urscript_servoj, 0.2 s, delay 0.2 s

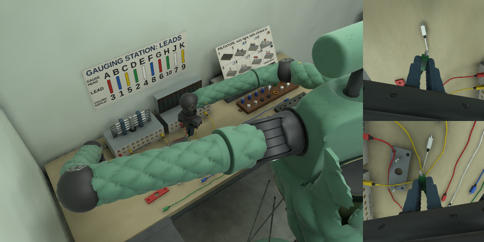R joints 69 -4 -95 89 -111 86 -37, 572 341 147, 0 0 -100, -75 -67 0, 11. L joints 37 102 -75 104 -89 52 -96, 430 803 148, 0 0 -100, 99 -16 0, 11. Torso joints 929. Base. Camera -453 634 1332, 68 -17 -72, -29 -96 -5
servoj([1.2010, -0.0753, -1.6516, 1.5471, -1.9456, 1.5068, -0.6509]) # right
rq_move(230) # right
servoj([0.6540, 1.7884, -1.3102, 1.8214, -1.5589, 0.9025, -1.6764]) # left
rq_move(230) # left
set_torso([0.929])
set_base([0.000, 0.000, 0.0000])

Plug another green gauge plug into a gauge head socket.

servoj([1.2485, -0.1063, -1.6689, 1.4032, -1.8814, 1.4552, -1.2230]) # right
rq_move(255) # right
servoj([0.6796, 1.6426, -1.1956, 1.8495, -1.6756, 1.0575, -1.9542]) # left
rq_move(255) # left
set_torso([0.931])
set_base([0.000, 0.000, 0.0007])
